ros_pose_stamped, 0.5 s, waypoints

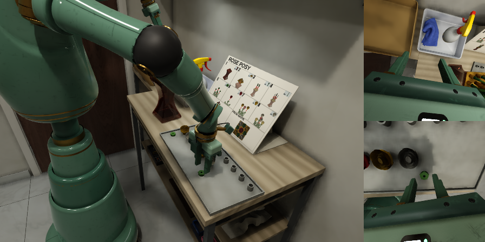R 360 -450 847, -1 0 -100, 6 -100 0, 38. L 566 261 1162, 38 -4 -93, -12 -99 0, 70. Base. Camera -7 -906 1393, 45 72 -53, 85 -52 1
right_pose: {position: {x: 0.3599, y: -0.4505, z: 0.8471}, orientation: {x: -1.000, y: -0.029, z: 0.007, w: 0.001}}
right_gripper: {position: 0.0376}
left_pose: {position: {x: 0.5655, y: 0.2614, z: 1.1619}, orientation: {x: 0.979, y: -0.058, z: 0.193, w: 0.011}}
left_gripper: {position: 0.0703}
base: {forward: 0.0000, left: 0.0000, turn_left: 0.000}

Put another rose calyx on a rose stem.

right_pose: {position: {x: 0.3600, y: -0.4494, z: 0.8210}, orientation: {x: -1.000, y: -0.029, z: 0.006, w: 0.001}}
left_pose: {position: {x: 0.5657, y: 0.2615, z: 1.1617}, orientation: {x: 0.979, y: -0.058, z: 0.193, w: 0.011}}
